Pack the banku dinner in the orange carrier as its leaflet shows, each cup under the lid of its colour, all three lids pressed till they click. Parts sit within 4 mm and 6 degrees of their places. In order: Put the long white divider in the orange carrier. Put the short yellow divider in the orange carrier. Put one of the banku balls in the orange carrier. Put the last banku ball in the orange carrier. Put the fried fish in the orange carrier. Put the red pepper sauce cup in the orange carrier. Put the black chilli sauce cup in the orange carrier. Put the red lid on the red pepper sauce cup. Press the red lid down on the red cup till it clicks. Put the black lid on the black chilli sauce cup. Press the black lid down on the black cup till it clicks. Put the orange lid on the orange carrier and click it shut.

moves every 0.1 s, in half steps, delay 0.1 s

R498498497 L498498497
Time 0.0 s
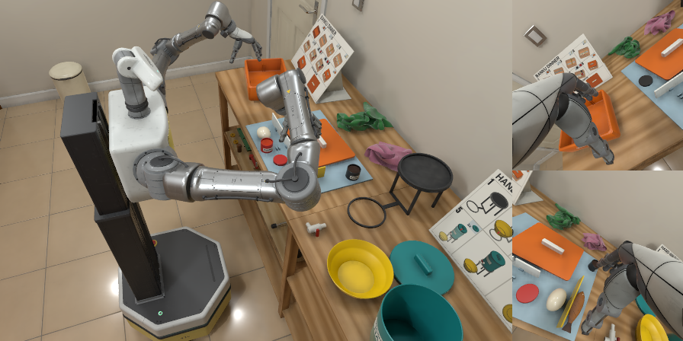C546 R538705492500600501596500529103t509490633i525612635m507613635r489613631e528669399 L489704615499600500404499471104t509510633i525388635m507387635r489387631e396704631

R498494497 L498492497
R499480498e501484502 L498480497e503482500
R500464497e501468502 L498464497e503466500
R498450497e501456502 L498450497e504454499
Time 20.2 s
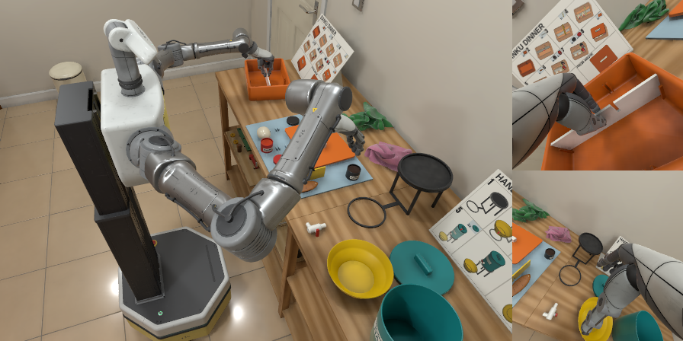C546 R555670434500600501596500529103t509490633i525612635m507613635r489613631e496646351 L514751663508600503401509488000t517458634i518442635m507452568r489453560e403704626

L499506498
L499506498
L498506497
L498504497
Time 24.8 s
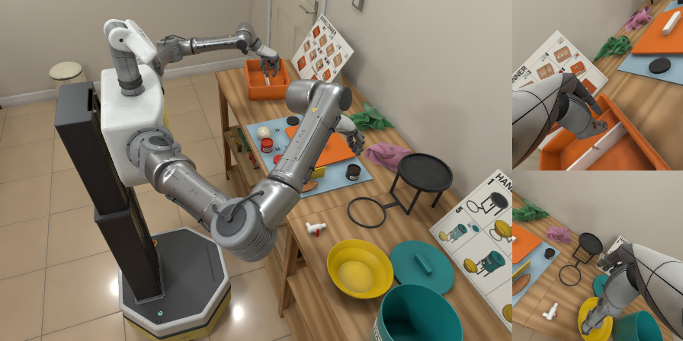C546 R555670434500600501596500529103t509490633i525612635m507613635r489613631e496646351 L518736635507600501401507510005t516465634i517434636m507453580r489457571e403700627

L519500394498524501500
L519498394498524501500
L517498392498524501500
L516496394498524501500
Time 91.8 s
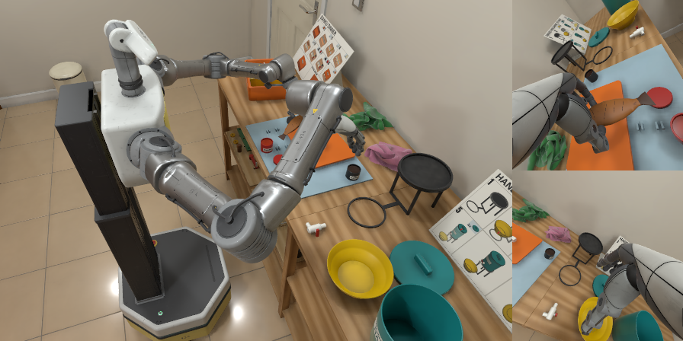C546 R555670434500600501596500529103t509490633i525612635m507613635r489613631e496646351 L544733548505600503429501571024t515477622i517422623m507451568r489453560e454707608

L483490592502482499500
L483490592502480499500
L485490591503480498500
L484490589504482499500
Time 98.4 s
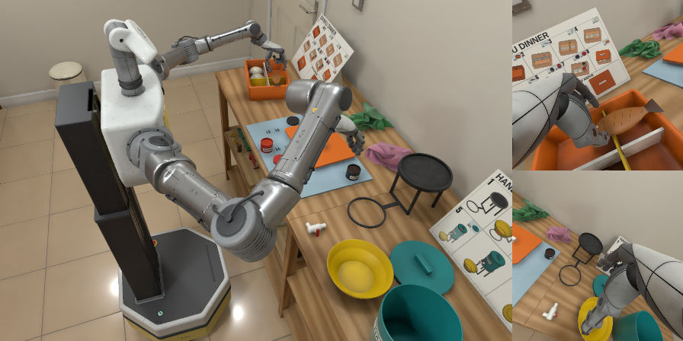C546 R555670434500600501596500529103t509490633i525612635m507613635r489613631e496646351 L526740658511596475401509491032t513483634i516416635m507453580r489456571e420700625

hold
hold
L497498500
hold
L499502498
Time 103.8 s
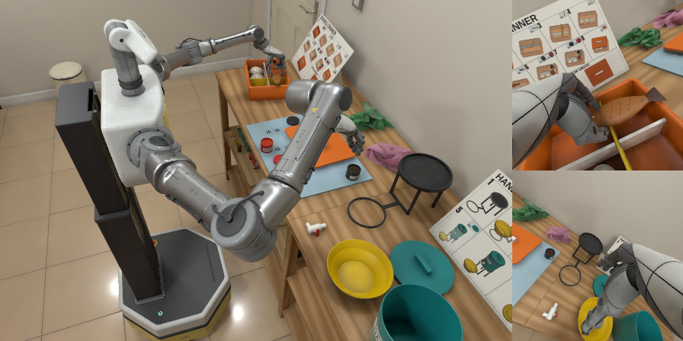C546 R555670434500600501596500529103t509490633i525612635m507613635r489613631e496646351 L526748658504597475400502491020t514476634i516424635m507453580r489456571e424701624

Lt500497499i500503499m500500498r500500499
Lm500500497r500500497
Lm500500496
Lt500497500m500500497r500500497
Lt500497500m500500497r500499498
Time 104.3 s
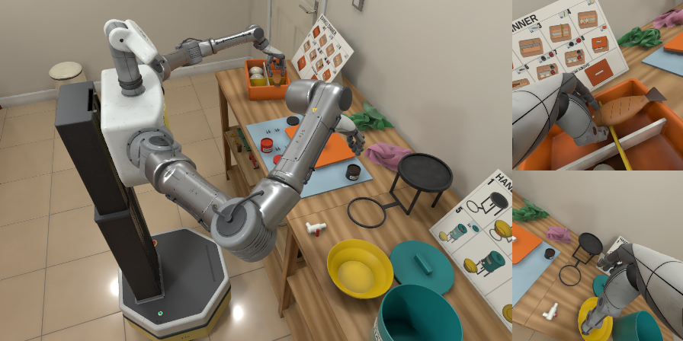C546 R555670434500600501596500529103t509490633i525612635m507613635r489613631e496646351 L526748658504597475400502491020t514475634i516425635m507453577r489456568e424701624

Lt500497500r500499498
Lt500497500
hold
Lt500496499i501504500m500499499
Lt500496499r500500499
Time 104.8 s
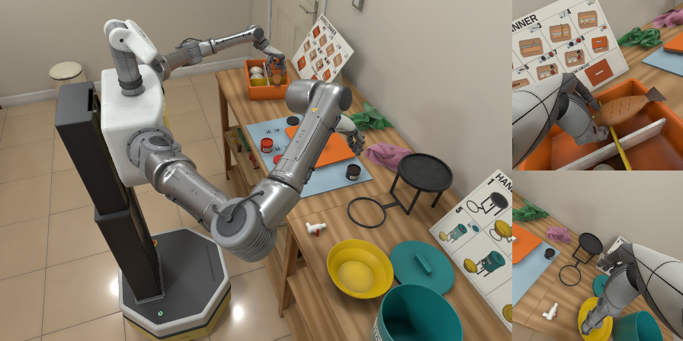C546 R555670434500600501596500529103t509490633i525612635m507613635r489613631e496646351 L526748658504597475400502491020t514475634i516425635m507453574r489455566e424701624

L497496500t500496499
L497496502500498500500t500496499i500505499m500500499
L497496505t500496499
L498498507
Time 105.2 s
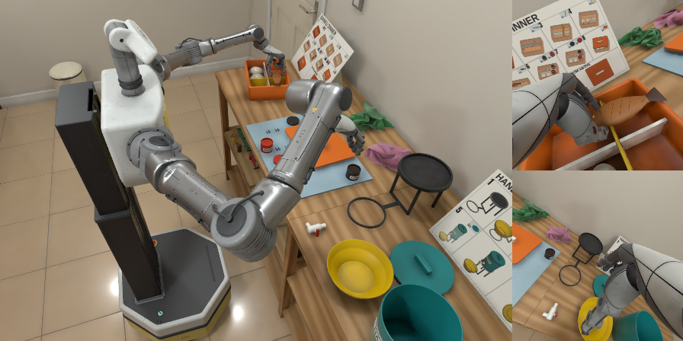C546 R555670434500600501596500529103t509490633i525612635m507613635r489613631e496646351 L526748659504597475401502490019t514475634i516425635m507452573r489455565e424701624

L498498507501498502500
L498496507
L497496505t500495500
L498496501502500499500t500495500r500500499
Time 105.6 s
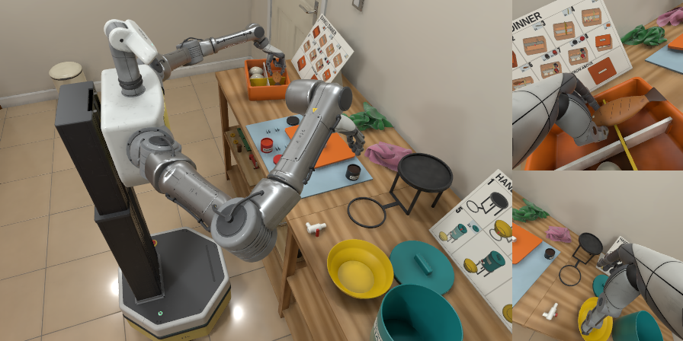C546 R555670434500600501596500529103t509490633i525612635m507613635r489613631e496646351 L526747661504597475401501489019t514475634i516426635m507452573r489455565e426700624

Lt500495499
Lt500495499i501506499m500500499
Lt500494499
L497498500t500494499
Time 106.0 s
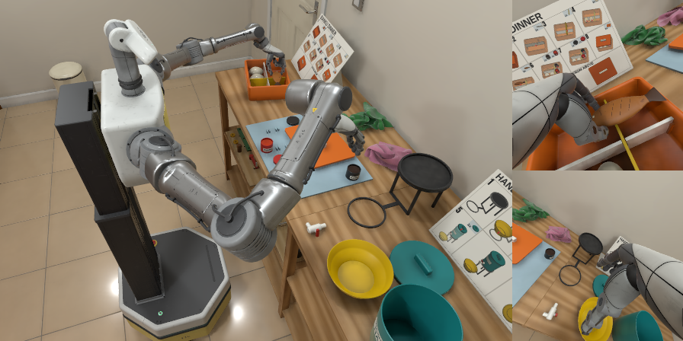C546 R555670434500600501596500529103t509490633i525612635m507613635r489613631e496646351 L526747661504597476401502489019t514474634i516426635m507452572r489455564e426700624

L497498505500498500500t500494499
L496496511502498499500t500494499r500499499
L495496514503496500500t500494499m500500499
L494496518503496500500t500494499i501506499
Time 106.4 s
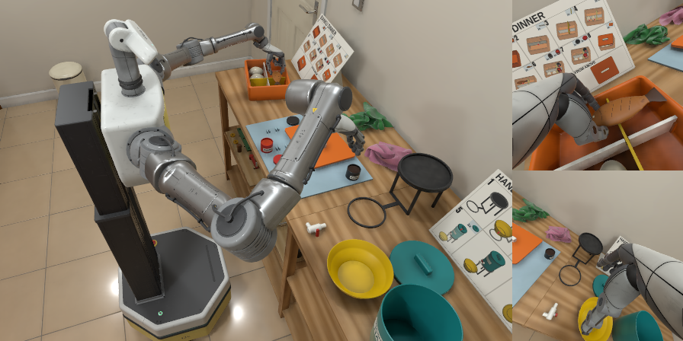C546 R555670434500600501596500529103t509490633i525612635m507613635r489613631e496646351 L526747663505597477401502488019t514474634i516426635m507452572r489455563e426700624

L495498519504496499500t500494499
L495498519504496499500t500496499i500504499
L496500521504496499500t500497500i500503500m500499499r500500499
L498498494500500500500t500502501i499497501m500500510r500502508
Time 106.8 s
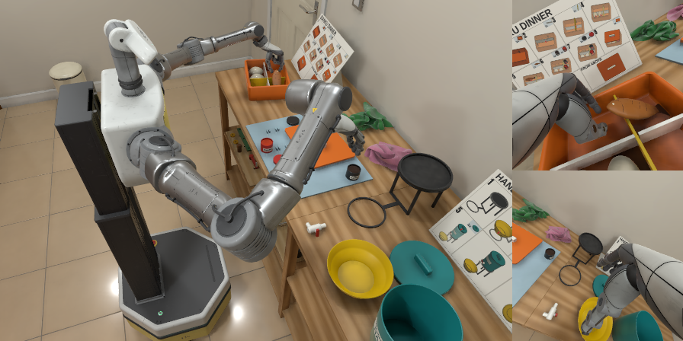C546 R555670434500600501596500529103t509490633i525612635m507613635r489613631e496646351 L525747668506598479401502485009t516468633i517432634m507453571r489454563e427699624

Lt499504501i499495501
L498496491t500498500i500501500m499500506r500501506
Lt500494499i500506499m500500497r500499498
Lt500494499r500500497
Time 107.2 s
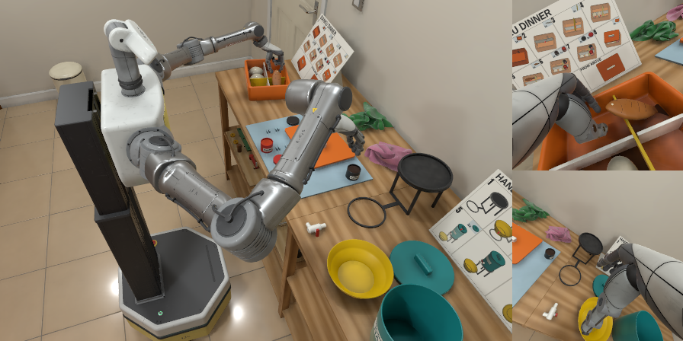C546 R555670434500600501596500529103t509490633i525612635m507613635r489613631e496646351 L525747666505598479401502485010t516468634i517431635m507453579r489456570e426700624

Lt500497499
L498490497506500501500t499503500i500497500m500500501
L498480494511500501500t497513501i499487501m499500502r500500502
L499472493517500502500t497518501i499482501m499500502r500500504
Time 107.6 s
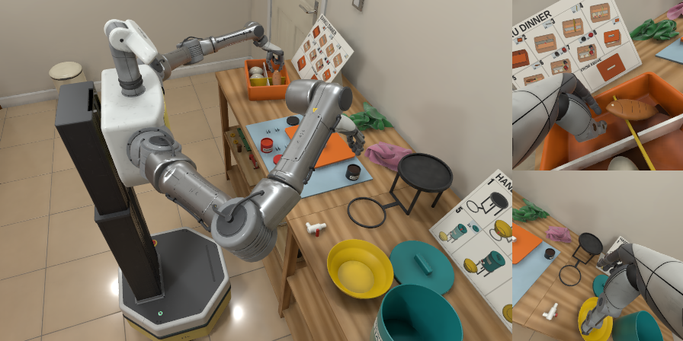C546 R555670434500600501596500529103t509490633i525612635m507613635r489613631e496646351 L525746667505598481401502486007t516466633i517433634m507453576r489456568e426699624

L501472492520502502500t498515501i500485501m500500502
L500476487521502504500m500500502
L501482482524502504500m500500502
L501490476524504504500
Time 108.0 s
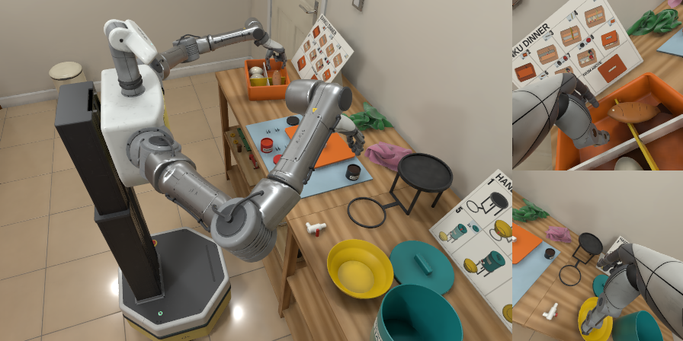C546 R555670434500600501596500529103t509490633i525612635m507613635r489613631e496646351 L526742665502600496401502487033t513483634i517415635m507453579r489456571e422698626

L500496474524504504500
L502504473522504503500
L503504475520504502500
L501504479514504502500
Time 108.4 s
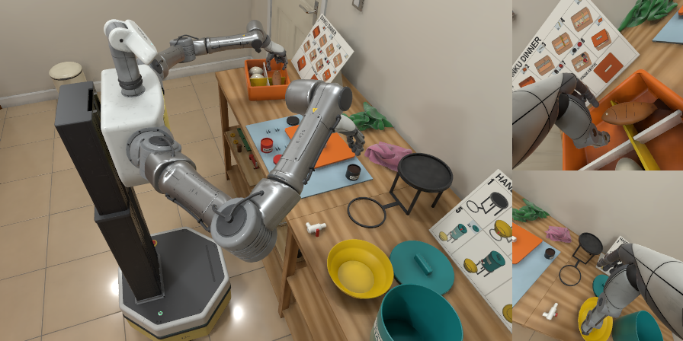C546 R555670434500600501596500529103t509490633i525612635m507613635r489613631e496646351 L526741661500599514401501490034t513484634i517415635m507453580r489456571e418698626

L499502486511502501500
L498500491
hold
hold
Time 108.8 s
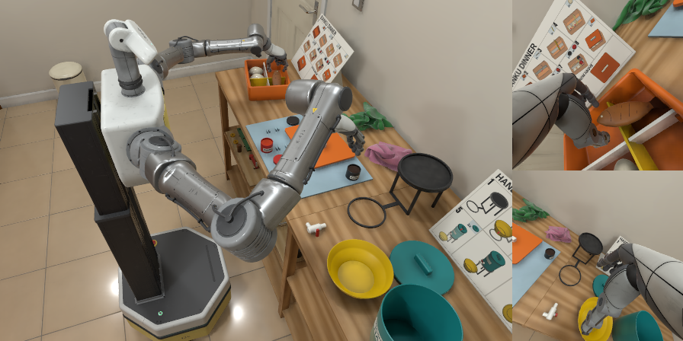C546 R555670434500600501596500529103t509490633i525612635m507613635r489613631e496646351 L526742659499598520400501491034t513484634i517415635m507453580r489456571e417700626

hold
L498500494502500499500
L499506488504500499500
L497510487
L499510488503502500500
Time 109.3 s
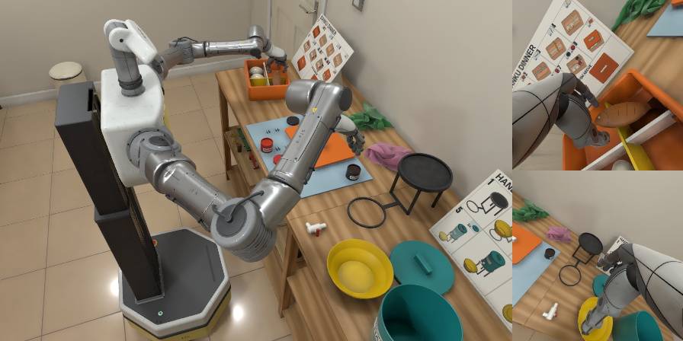C546 R555670434500600501596500529103t509490633i525612635m507613635r489613631e496646351 L527743658499598522400501491034t513484634i517415635m507453580r489456571e416700626

L499510488504502499500
L499508488506500501500
L499508488
L500504490503500500500
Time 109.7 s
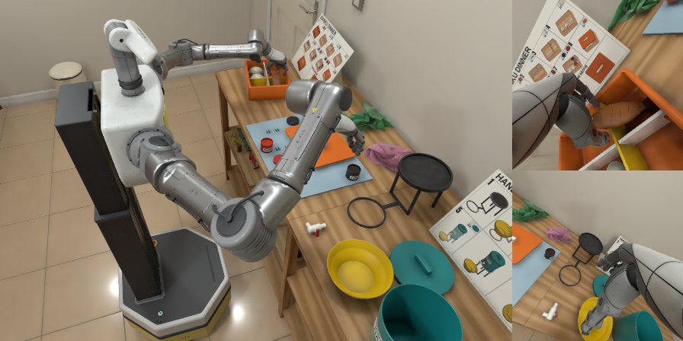C546 R555670434500600501596500529103t509490633i525612635m507613635r489613631e496646351 L527746656499597525400501492034t513484634i517415635m507453580r489456571e415702626

L498502494
L499500498502500499500
hold
hold
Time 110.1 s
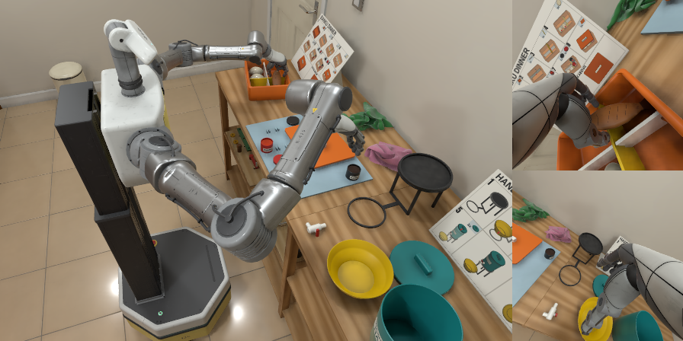C546 R555670434500600501596500529103t509490633i525612635m507613635r489613631e496646351 L527747655499597526400502492034t513484634i517415635m507453580r489456571e415703625

Lt500497500i499502500
L497500500t501494500i499505500
Li500505500
Lt500496500i500505500
Lt500496500i500505500
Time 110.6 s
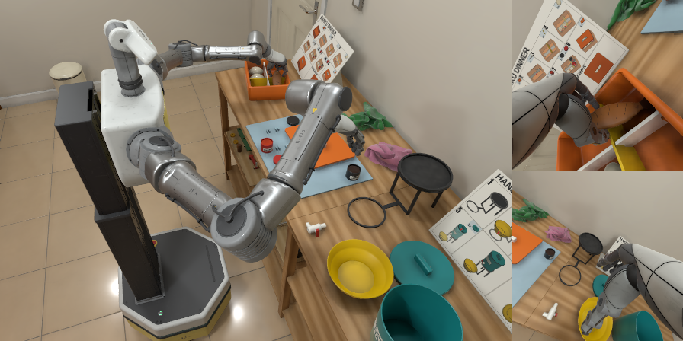C546 R555670434500600501596500529103t509490633i525612635m507613635r489613631e496646351 L527747655499597526400502492027t514479634i516419635m507453580r489456571e415703625

Lt501496500i500505500
Lt500499500i500502500
Lt501494499i501505499m500500499r500500499
Lt500490498i501510498m500500497r500500497
Lt501488498i501511498m500500496
Lt501487498i501512498r500500497
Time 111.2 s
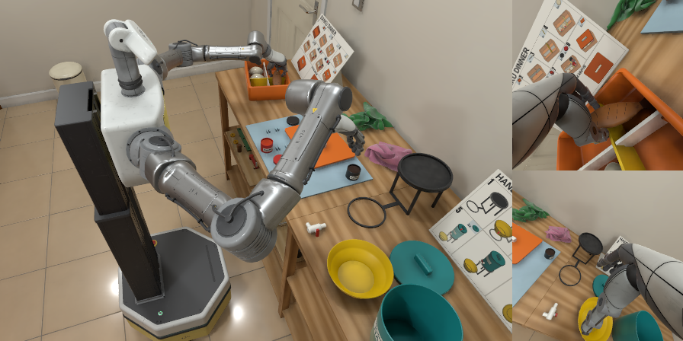C546 R555670434500600501596500529103t509490633i525612635m507613635r489613631e496646351 L527747655499597526400501492024t514478634i516422635m507453578r489456570e415703625

Lt501488498m500500497r500500497
Lt501488498m500500497r500500497
Lt501488498m500500497r500500497
Lt501488498m500500497r500499497
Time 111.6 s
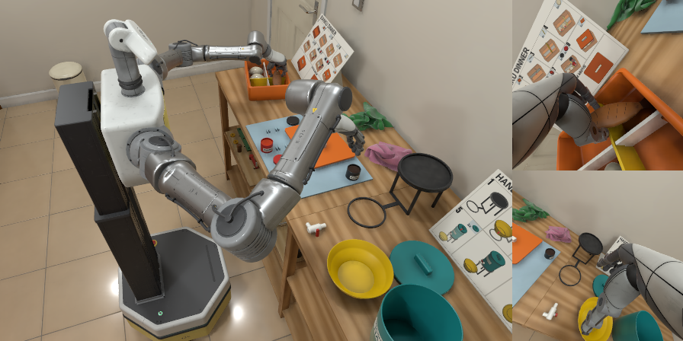C546 R555670434500600501596500529103t509490633i525612635m507613635r489613631e496646351 L527747655499597526400501492023t514477634i516423636m507453574r489456566e415703625

L499494498t501488498m500500497r500499497
L497488500t501488498m500500497r500499497
L498484501t501488498m500499497
L498482501t501488498r500499498
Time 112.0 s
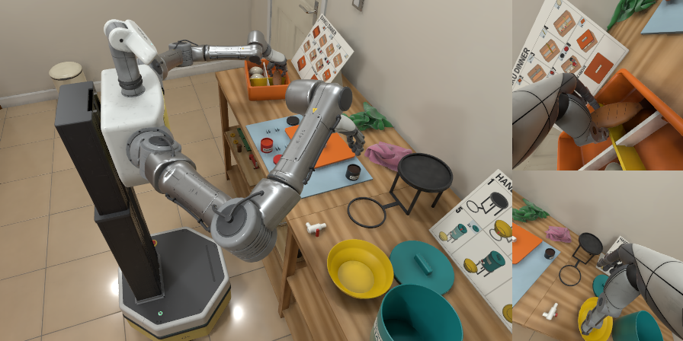C546 R555670434500600501596500529103t509490633i525612635m507613635r489613631e496646351 L527746655499597526400501492023t514477634i516423636m507453570r489455562e415703625

L497482500t501488498m500499499
L497482500t501488498m500499499r500499499
L498482501t501488498
L498484501t500488498
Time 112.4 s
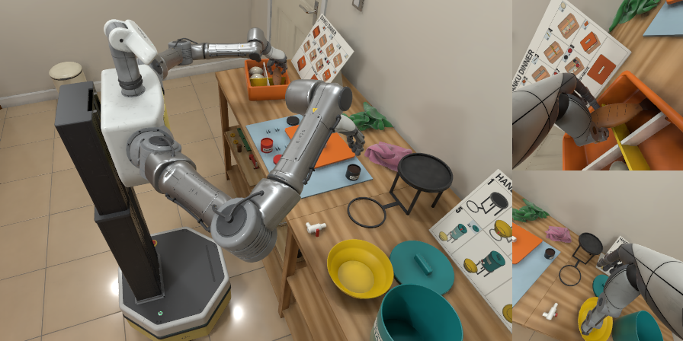C546 R555670434500600501596500529103t509490633i525612635m507613635r489613631e496646351 L527743655499597526400502492023t514477634i516423636m507452568r489454560e415701626

Lt500488498
Lt500488498
Lt500488498
Lt500488498
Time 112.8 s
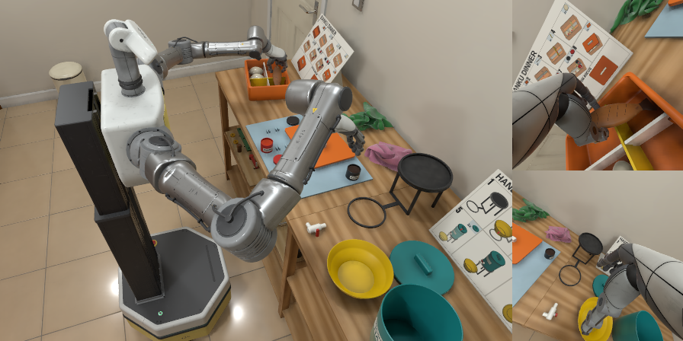C546 R555670434500600501596500529103t509490633i525612635m507613635r489613631e496646351 L527741656499597526400502492024t514477634i516423636m507451567r489454560e415700626

L497496500t500488498
L497490500t500488498
L497482500t500488498
L498470501t500488497
L498460504499498498500t500488497
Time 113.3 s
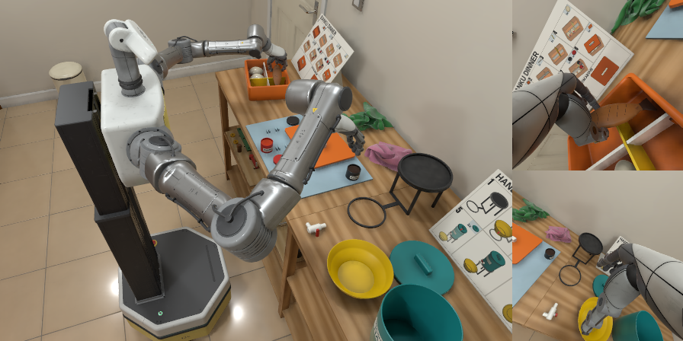C546 R555670434500600501596500529103t509490633i525612635m507613635r489613631e496646351 L526739656499597526400502492024t514477634i516423636m507451567r489454560e415700626

L498454507t500488498
L498452507500498500500t500489498i502513497
L498450514502498499500t500489498
L496452521t500493499i500506499
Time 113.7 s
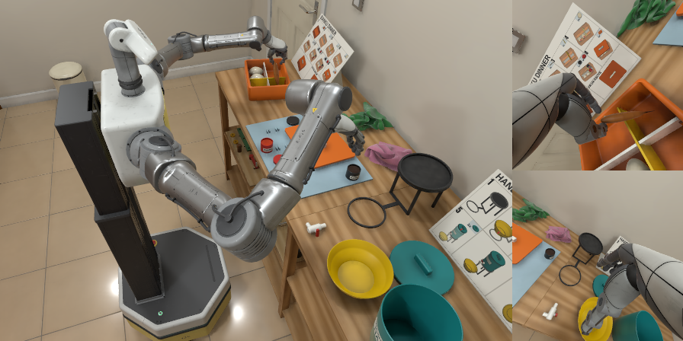C546 R555670434500600501596500529103t509490633i525612635m507613635r489613631e496646351 L527729658500597526401502490009t516467632i518434633m507451567r489454560e416695627

L494464535499498498500t500496500i500503500
L498510491500500500500t499506502i498493502m500502513r500503511
Lt499504502i499496502
Lt500500502i499499502
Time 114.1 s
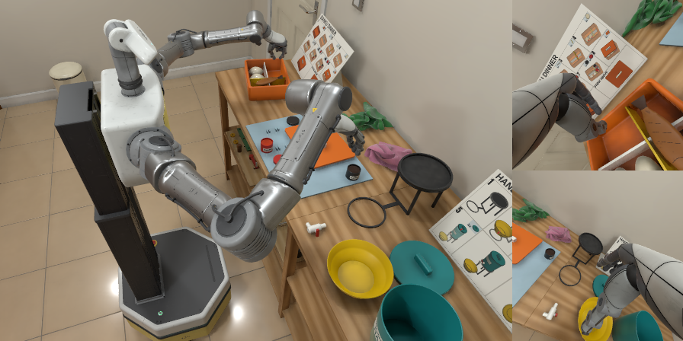C546 R555670434500600501596500529103t509490633i525612635m507613635r489613631e496646351 L526727659500597526401502490008t516467633i517432634m507454575r489456566e416693628

L499496498t501496501
Lt501494500i500504500
Lt501494500i501506500
Lt501495500
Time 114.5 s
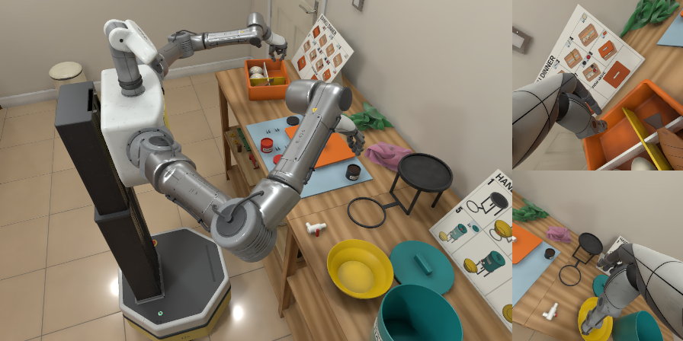C546 R555670434500600501596500529103t509490633i525612635m507613635r489613631e496646351 L526727659500597526401503490003t516463635i517435636m507453580r489457571e416694628

Lt501495500i501505500
Lt501495500i501506500
Lt501495500
Lt500498499i500503499
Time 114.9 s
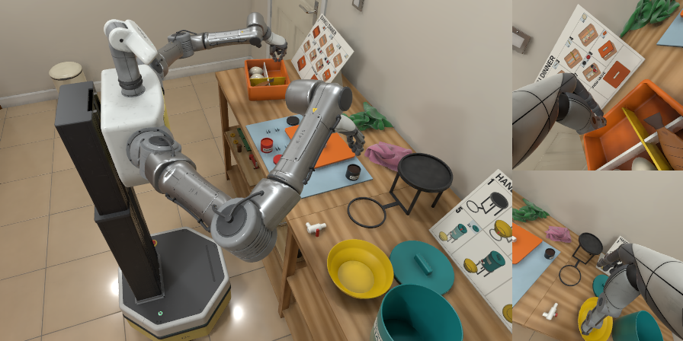C546 R555670434500600501596500529103t509490633i525612635m507613635r489613631e496646351 L526727659500597526401503490000t517457635i518441636m507453580r489457571e416694628

L495498497t501492497i501508497m500500498r500500499 B502501500
L491498492t501488496i502512496m500500496r500500497 B504502500
L489498489t501487496i502513496r500500497 B506503500
L485500487t501488496m500500497r500500497 B508504500
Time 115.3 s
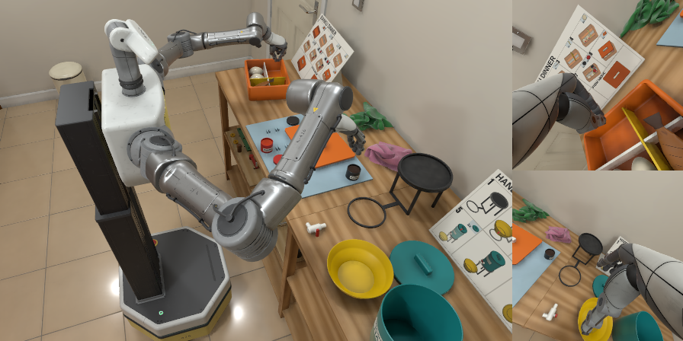C546 R556670435500600501596500529103t509490633i525612635m507613635r489613631e497646351 L526727659500597526401503490000t518455634i518443636m507453577r489457569e416694629

L480498485t501488496m500500497r500500497 B511505500
L478498482t501488496m500500497r500500497 B512506500
L480498480t501488496m500500497r500499497 B513507500
L478500479t501488496m500500497r500499497 B513507500
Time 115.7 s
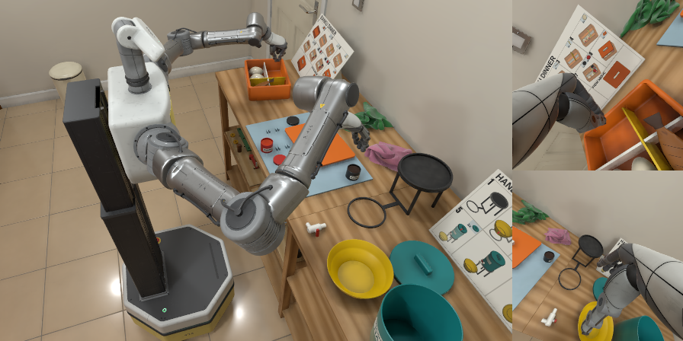C546 R560670439500600501596500529103t509490633i525612635m507613635r489613631e500646355 L526727659500596526401503490000t518455634i518444636m507453574r489457565e415693632

L476498479t501488496m500500497r500499497 B513506500
L476498479t501488496m500500497 B513506500
L480496480t501488496m500499498r500499498 B512506500
L482498484t501488496i502511496m500499498r500498499 B511505500
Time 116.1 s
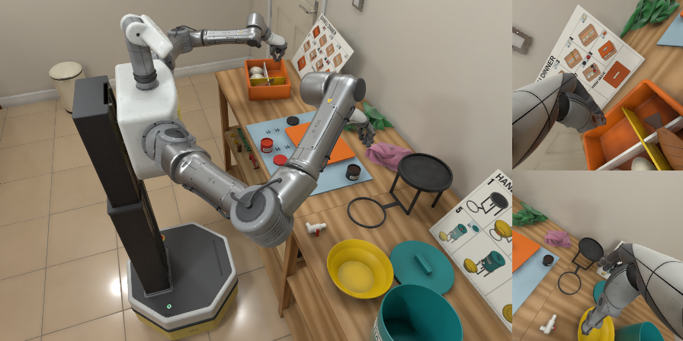C546 R564670443500600501596500529103t509490633i525612635m507613635r489613631e505646359 L526727659500596526401503490000t518455635i518444636m507453570r489455562e414693637

L483498485t501489496m500499499 B509504500
L487496487t501489496 B507504500
L491498492t501488496i502512496 B504503500
Lt501487496
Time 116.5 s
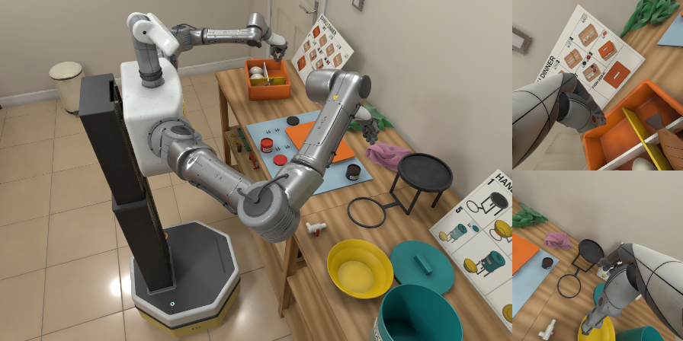C546 R567670446500600501596500529103t509490633i525612635m507613635r489613631e508646362 L527727659500596526401503490000t518455634i518444636m507452568r489453561e414692641

Lt501488496
Lt501491497i501508497
Lt501492498i501507498m500500503r500501502
L499498498t501498500i500501500m500501505r500502504
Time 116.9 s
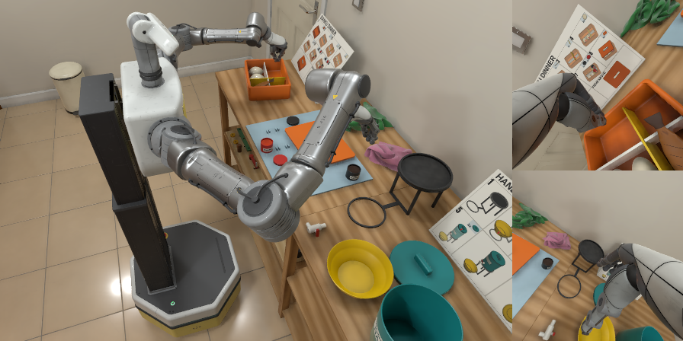C546 R567670446500600501596500529103t509490633i525612635m507613635r489613631e508646362 L526727659500597526401503490000t517456635i518445635m507452568r489453561e414692641

Lm500501507r500502506
Lt501494498i500503499m500501506r500502506
Lt501492497i501506498r500501504
Lm500500501r500500501
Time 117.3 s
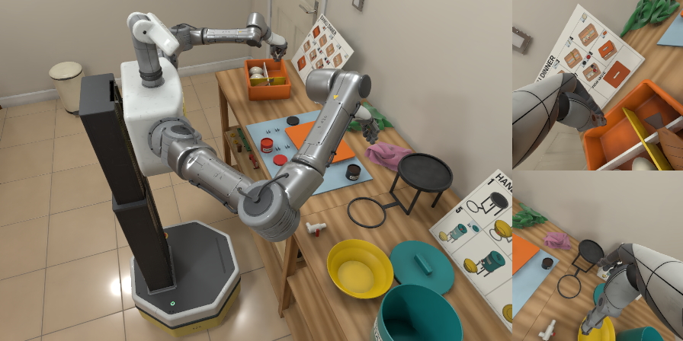C546 R567670446500600501596500529103t509490633i525612635m507613635r489613631e508646362 L526727659500597526401503490000t517456635i518444636m507453577r489456568e414692641

Lt501494498i501503499
Lt501497499i499500500m500500501r500500501
Lm500500502r500500502
Lt501492498i501505499
Lt501487496i502512496m500500499r500500499
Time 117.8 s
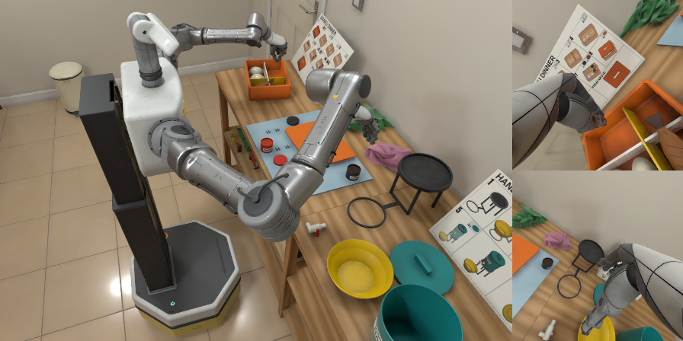C546 R567670446500600501596500529103t509490633i525612635m507613635r489613631e508646362 L526727659500597526401503490000t517457635i518444636m507453578r489456570e414692641

L499500496498500504500t501492497i501507497
L500504490496502508500t499503499i499496500m500500501r500501500
L502510483492504516500t498512499i498484501m500500503r500500502
L504516476487504525500t498512499i498484500
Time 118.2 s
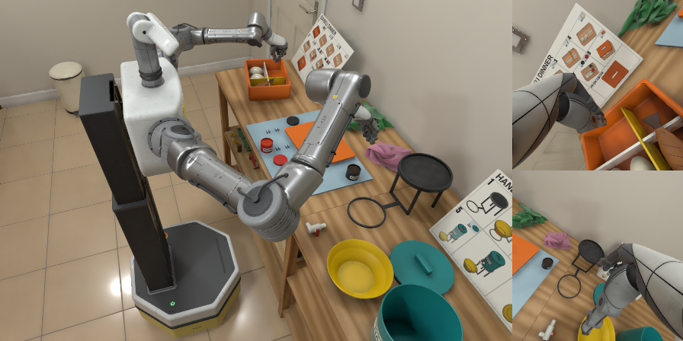C546 R567670446500600501596500529103t509490633i525612635m507613635r489613631e508646362 L526728658497597525400499490000t517458635i518445635m507453578r489457569e415692641

L505520471483504531500
L504522469485504532500r500500501
L505522468486506534500
L505522468486506534500
